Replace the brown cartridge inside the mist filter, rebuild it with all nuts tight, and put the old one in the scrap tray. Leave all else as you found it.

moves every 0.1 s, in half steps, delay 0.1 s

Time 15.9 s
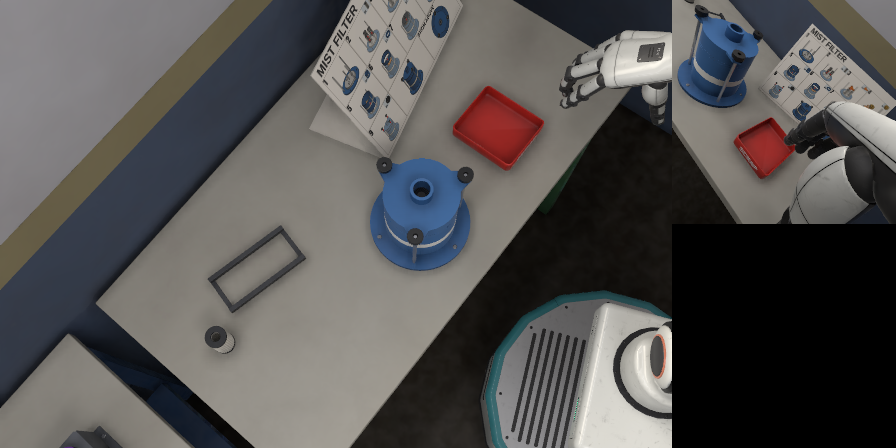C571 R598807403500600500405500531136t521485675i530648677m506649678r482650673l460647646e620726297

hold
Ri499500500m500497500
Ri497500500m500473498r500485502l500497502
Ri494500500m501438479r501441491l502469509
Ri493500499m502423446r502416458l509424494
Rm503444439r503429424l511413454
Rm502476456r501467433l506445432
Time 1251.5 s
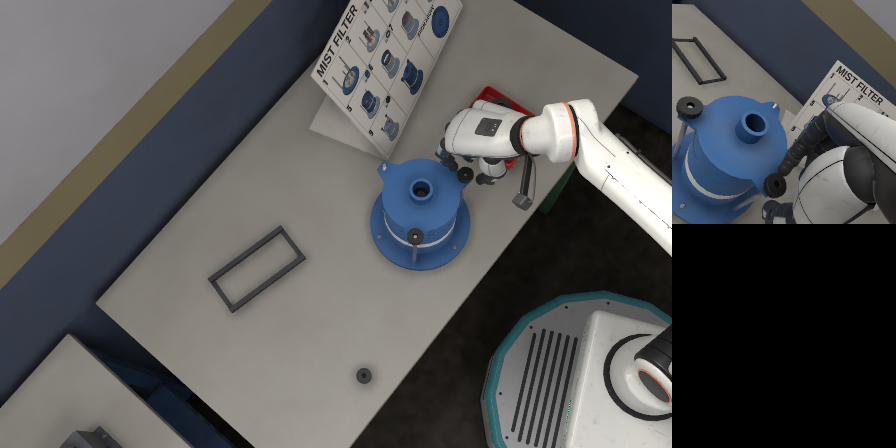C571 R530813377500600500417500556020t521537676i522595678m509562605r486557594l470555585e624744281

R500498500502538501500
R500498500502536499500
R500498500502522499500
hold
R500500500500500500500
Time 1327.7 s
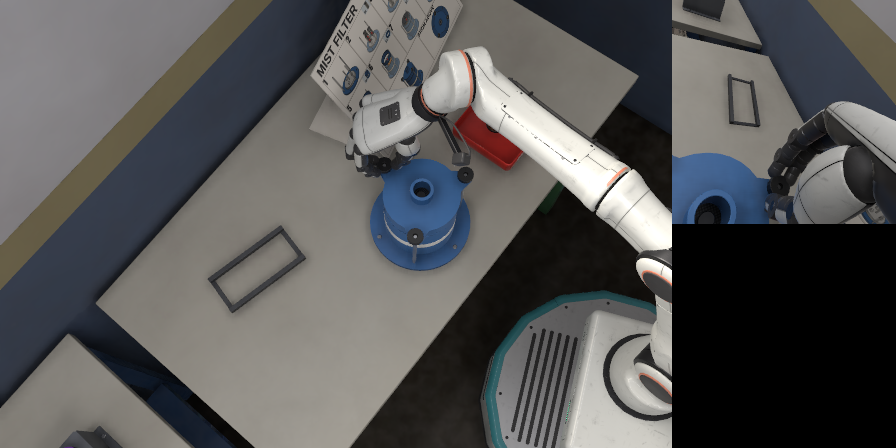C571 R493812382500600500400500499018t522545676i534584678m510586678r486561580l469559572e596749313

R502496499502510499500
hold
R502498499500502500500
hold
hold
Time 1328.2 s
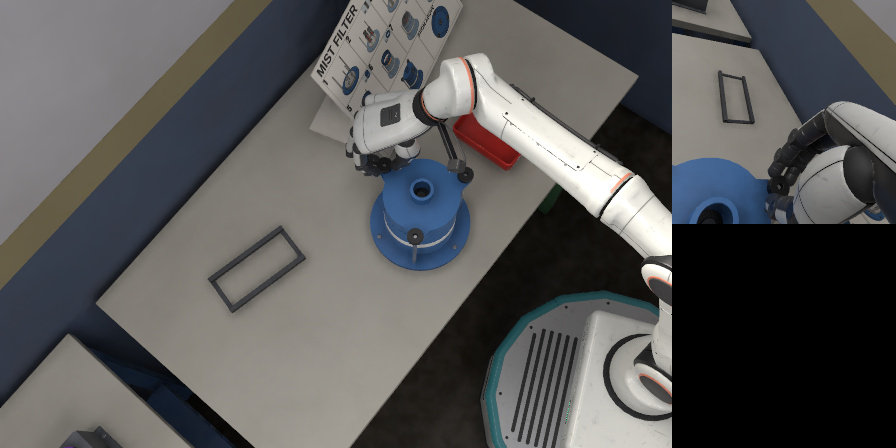C571 R493812382500600500400500504018t522545676i534584678m510586678r486561580l469559572e597749312

R502498499500508500500
R502498499500514500500
R502498499502516501500
R502496499502516501500
R502496499500516500500
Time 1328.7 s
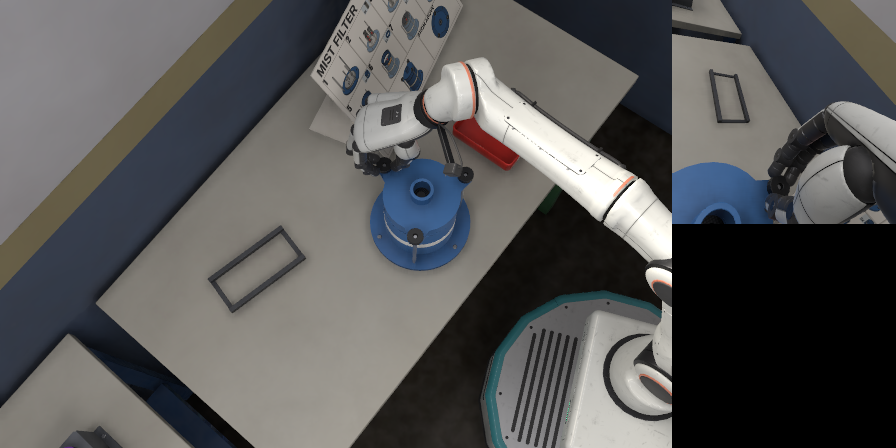C571 R493812382500600500401500514018t522546676i534584678m510586678r486561580l469559572e599748309

R502496499500516500500
R502496499500516500500
R502498499500516500500
R502498499502516499500t505534487i496482493
R502496499502516499500
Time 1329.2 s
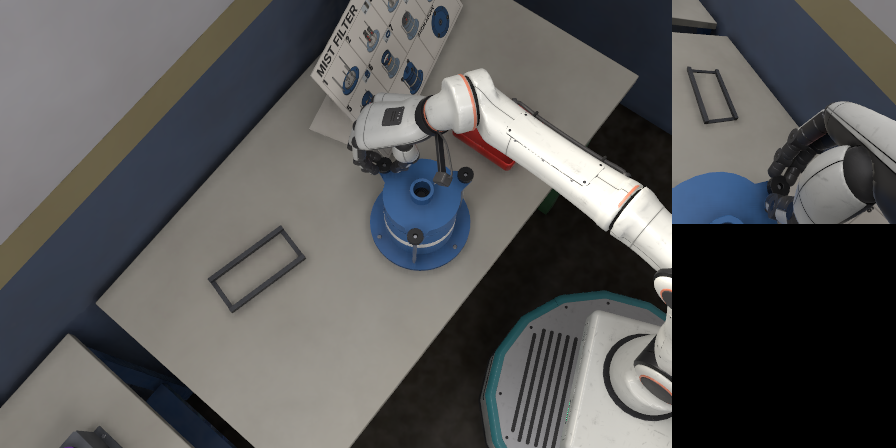C571 R493812382500600500404500529018t522546676i534584678m510586678r486561580l469559572e601747306

R502498499500516500500
R504496499500516500500
R504496499500518500500
R504496499500518500500
R504496499500516500500
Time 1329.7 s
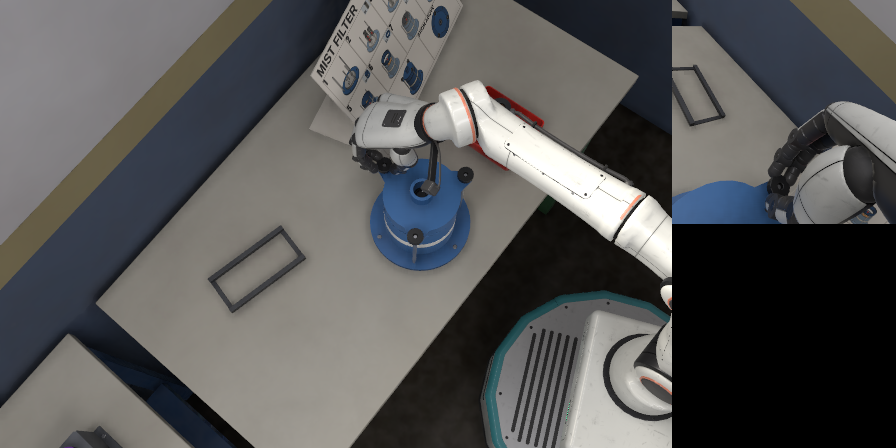C571 R492812382500600500410500544018t522546676i534584678m510586678r486561580l469559572e602746304

R502496499501516498500
R502496499502516499500
R504496499502516501500
R504496499500516500500
R504496501501516498500
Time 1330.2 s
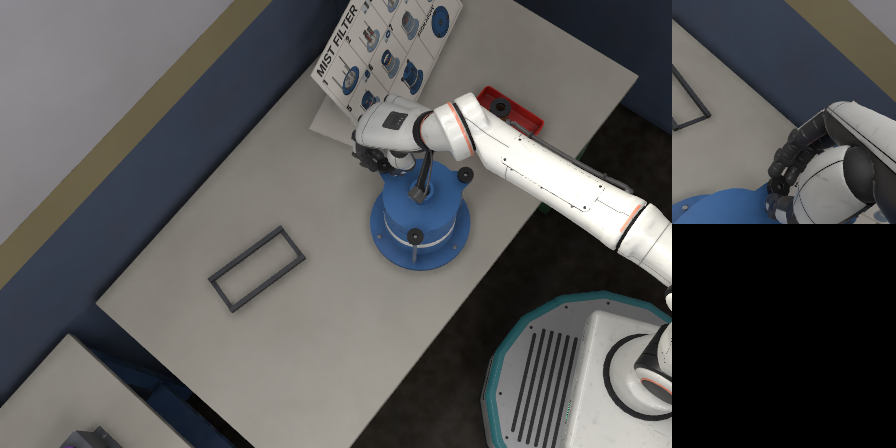C571 R492812382499600500418499557018t521546676i534584678m510586678r486561580l469559572e603746302

R502498501501516498500
R502498499500518500500t506534487
R504498501500518500500
R504498501501516498500
R504498499501516498500
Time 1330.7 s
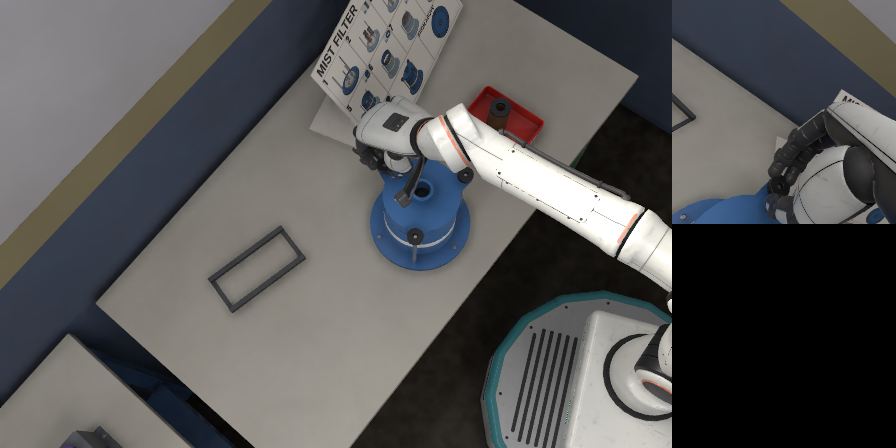C571 R492812382500600500428500569018t522545676i534584678m510586678r486561580l469559572e603745301

R504498499500516500500
R504498499500516500500
R504498499501518498500
R504498499501518498500
R504498499500516500500
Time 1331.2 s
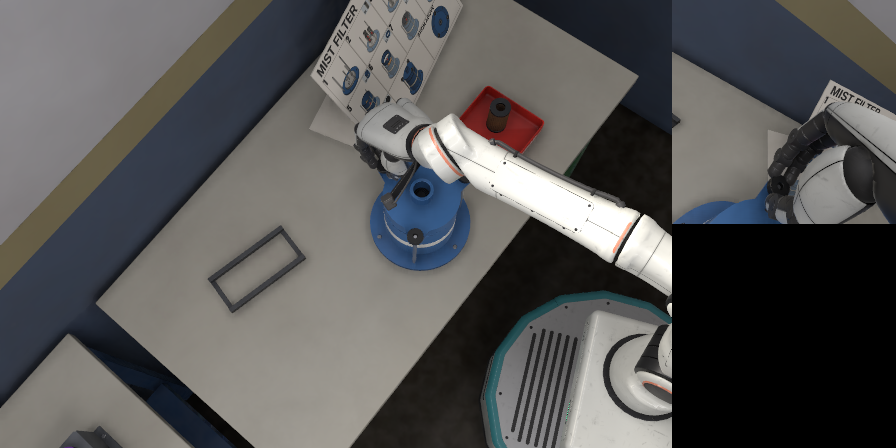C571 R492812382500600500439500579018t521546676i534584678m510586678r486561580l469559572e602746300

R504498499498516499500t508534487
R504498499499518498500
R504498499501518498500
R504498499500516500500
R504498499500510500500
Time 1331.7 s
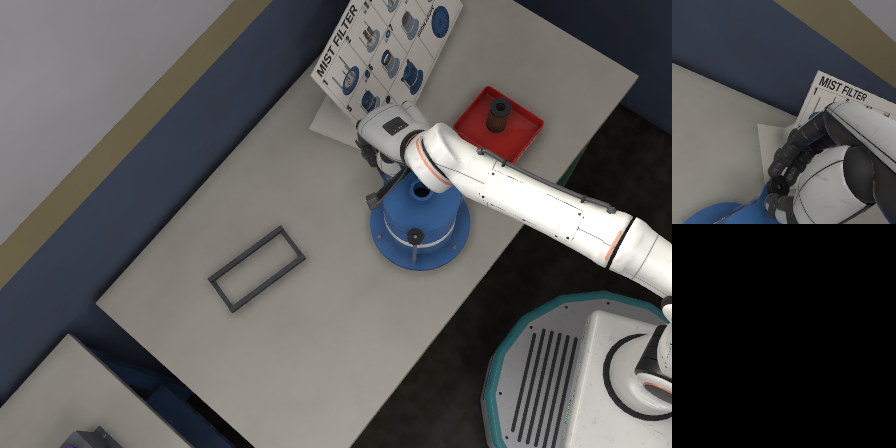C571 R492812382500600500451500587018t522546676i535584678m510586678r486561580l469559572e601746300

hold
hold
R504498499499504498500
R504498499498508499500
R504498499500508500500
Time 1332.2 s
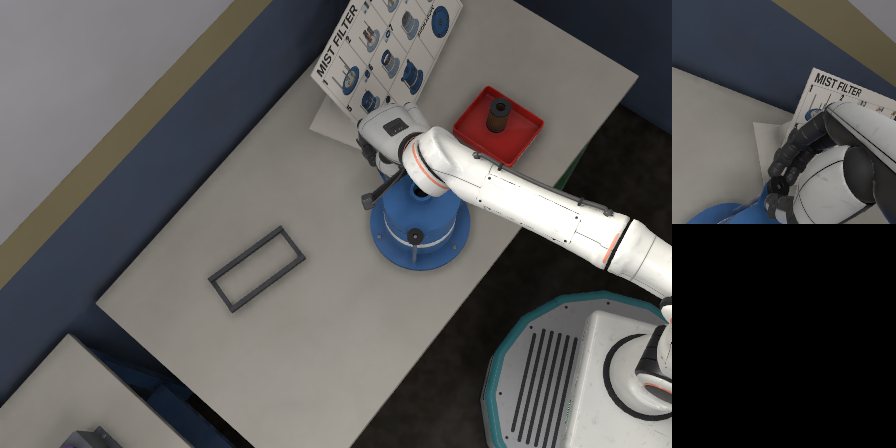C571 R492812382500600500455500589018t521545676i535584678m510586678r486561580l469559572e600746300

R504500499500508500500
R504498499500508500500
R504498499499508498500
R502498499499508498500
R502498501500508500500
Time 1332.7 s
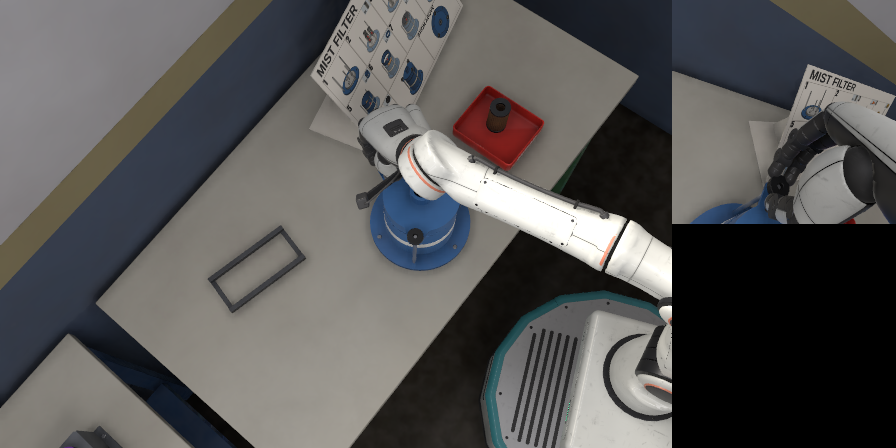C571 R492812382500600500460500592019t521545676i535584678m510586678r486561580l469559572e599746301

R504498499500508500500
R504498499500508500500t509535486
R504498499498508499500
R504498499498508499500
R504498499500508500500
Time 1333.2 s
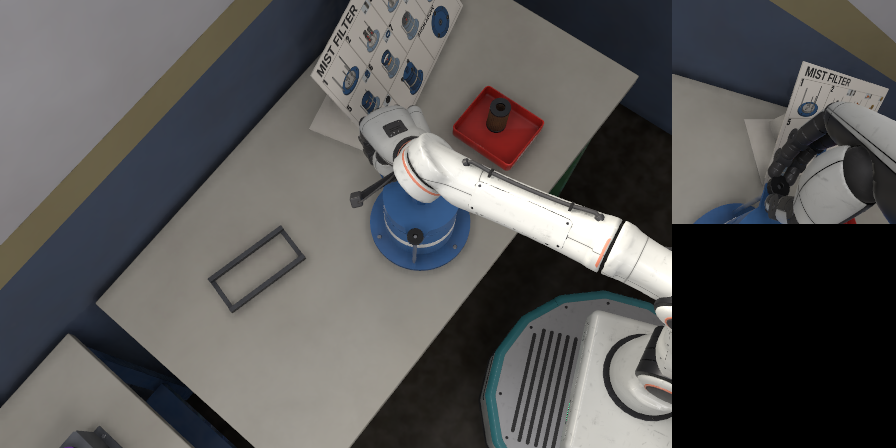C571 R492812382500600500466500594018t521545676i535584678m510586678r486561580l469559572e598746301

R504498499501508498500
R504498499501508498500
R504498499498510499500t510534487m498481491
R506498500498510499500
R506498500500508500500
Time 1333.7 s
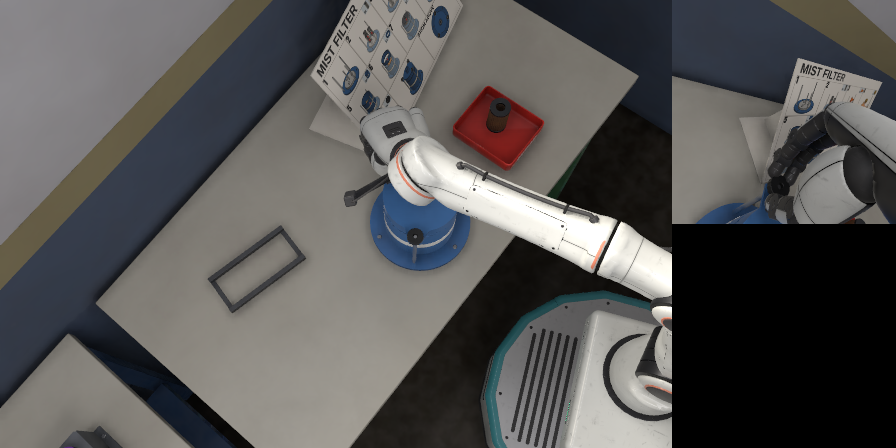C571 R492812382500600500472500596018t521545676i535584678m509586678r486561580l469559572e597747301

R504498499500508500500
R504498499498508499500
hold
hold
R502498499500500500500
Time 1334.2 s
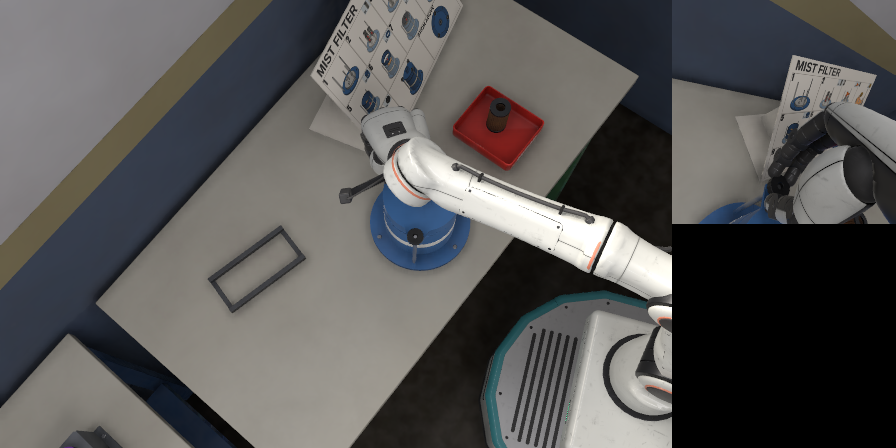C571 R492812382500600500476500597018t522545676i535584678m509586678r486561580l469559572e596747301

hold
hold
hold
R502498499500500500500
hold
hold
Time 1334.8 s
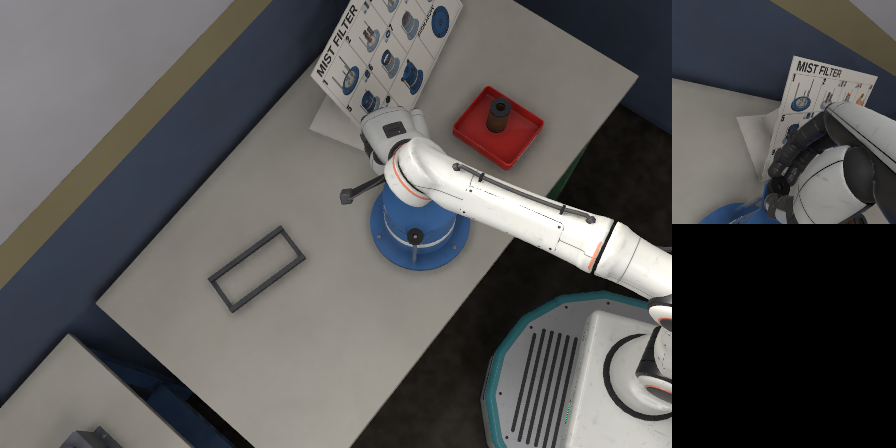C571 R492812382500600500474500597018t522545676i535584678m509586678r486561580l469559572e597747301

hold
Rt510533488m499482492
Rt505516495i498492497m500491496
Rt500499500i500501500m500499500
Rm500501500
Rt500499500i500501500m500501500
Rt501499500i500502500m500502500
Rt501497500i500503500m500503500
Rt501491500i500511500m500509499r500498505l500500503
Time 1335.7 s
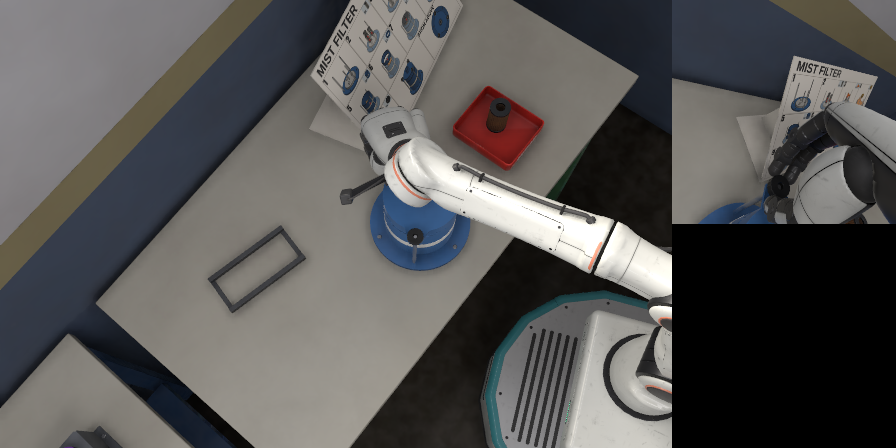C571 R492812382500600500475500597025t522542676i535588678m509590678r486561580l469559572e596747301

Rt500491500i499514499m500510499l500499505
Rt500494500i499509500m500507500r500496506l502495506
Rr500498507l501497507
Rr500499506l500500504
Rr500500506l500501504
